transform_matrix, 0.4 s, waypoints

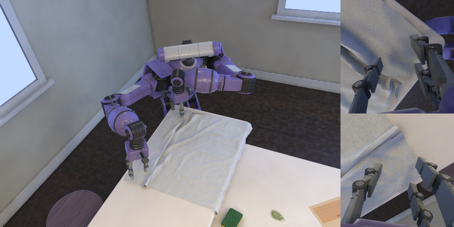R 616 -461 52, 0 -14 -99, 0 -99 14, 57. L 306 -142 53, -14 0 -99, -99 0 14, 58. Camera 1471 -482 1111, -73 18 -66, 32 94 -10
right matrix: 1.000 0.001 0.001 0.616 0.001 -0.990 -0.139 -0.461 0.001 0.139 -0.990 0.052; gripper: 0.057
left matrix: -0.001 -0.990 -0.140 0.306 -1.000 0.001 0.003 -0.142 -0.003 0.140 -0.990 0.053; gripper: 0.058

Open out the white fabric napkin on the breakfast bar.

right matrix: 1.000 0.003 0.004 0.605 0.003 -1.000 0.000 -0.480 0.004 0.000 -1.000 0.020
left matrix: -0.036 -0.999 -0.001 0.285 -0.999 0.036 -0.001 -0.138 0.001 0.001 -1.000 0.021
